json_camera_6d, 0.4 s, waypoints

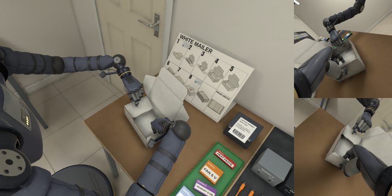R 47 171 821, 0 64 77, -49 -67 56, 0, tips 16 37 121, 17 55 121, 6 46 60, -10 43 56, -22 41 51. L -61 26 918, 20 85 48, -51 -33 79, 10, tips 15 -29 123, 16 -64 124, 6 -44 72, -10 -40 63, -21 -39 57. Base. Camera 1569, 1 -67 -75
{"right": {"position": [0.047, 0.171, 0.821], "rotation": [-0.870, 0.380, -0.315, -0.493, -0.667, 0.558], "gripper": 0.000, "thumb": [0.016, 0.037, 0.121], "index": [0.017, 0.055, 0.121], "middle": [0.006, 0.046, 0.060], "ring": [-0.010, 0.043, 0.056], "little": [-0.022, 0.041, 0.051]}, "left": {"position": [-0.061, 0.026, 0.918], "rotation": [-0.834, 0.408, -0.371, -0.513, -0.326, 0.794], "gripper": 0.010, "thumb": [0.015, -0.029, 0.123], "index": [0.016, -0.064, 0.124], "middle": [0.006, -0.044, 0.072], "ring": [-0.010, -0.040, 0.063], "little": [-0.021, -0.039, 0.057]}, "base": [0.000, 0.000, 0.000]}

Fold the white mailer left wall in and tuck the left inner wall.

{"right": {"position": [0.048, 0.190, 0.837], "rotation": [-0.870, 0.362, -0.336, -0.493, -0.663, 0.564], "gripper": 0.000, "thumb": [0.020, 0.065, 0.107], "index": [0.021, 0.032, 0.110], "middle": [0.006, 0.045, 0.063], "ring": [-0.010, 0.043, 0.055], "little": [-0.021, 0.041, 0.051]}, "left": {"position": [-0.059, 0.036, 0.933], "rotation": [-0.834, 0.401, -0.379, -0.533, -0.407, 0.742], "gripper": 0.009, "thumb": [0.015, -0.029, 0.123], "index": [0.016, -0.064, 0.124], "middle": [0.006, -0.044, 0.070], "ring": [-0.010, -0.041, 0.062], "little": [-0.021, -0.040, 0.056]}, "base": [0.000, 0.000, 0.000]}
